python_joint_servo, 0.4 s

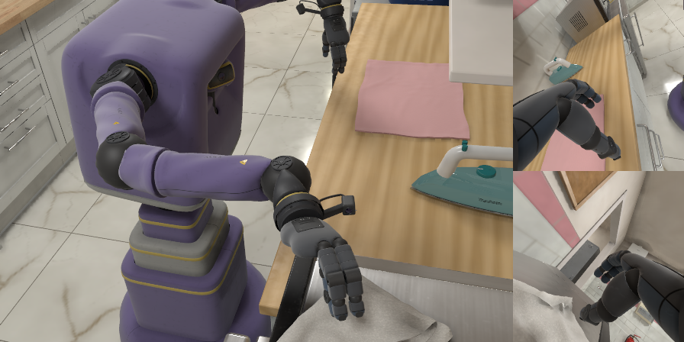R joints 116 64 -104 62 12 -61 82, 611 -737 1221, 36 -69 -63, 27 -57 77, 55, tips 17 5 106, 26 75 107, 7 75 107. L joints 84 64 -64 119 94 -75 -4, 443 241 1047, -5 9 -99, -53 84 11, 75, tips 17 5 106, 26 -86 107, 7 -86 107. Torso joints 324. Camera 656 -1144 1730, -25 76 -61, 96 27 -6
right.servo_j([2.019, 1.117, -1.813, 1.076, 0.212, -1.064, 1.433])
right.gripper.move(0.055)
right.move_thumb(0.017, 0.005, 0.106)
right.move_index(0.026, 0.075, 0.107)
right.move_middle(0.007, 0.075, 0.107)
left.servo_j([1.473, 1.116, -1.115, 2.074, 1.639, -1.306, -0.065])
left.gripper.move(0.075)
left.move_thumb(0.017, 0.005, 0.106)
left.move_index(0.026, -0.086, 0.107)
left.move_middle(0.007, -0.086, 0.107)
torso.move(0.324)

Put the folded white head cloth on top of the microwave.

right.servo_j([2.035, 1.173, -1.797, 1.232, 0.200, -1.166, 1.425])
right.gripper.move(0.056)
right.move_thumb(0.017, 0.004, 0.106)
left.servo_j([1.473, 1.115, -1.116, 2.073, 1.638, -1.306, -0.065])
left.gripper.move(0.076)
left.move_index(0.026, -0.085, 0.107)
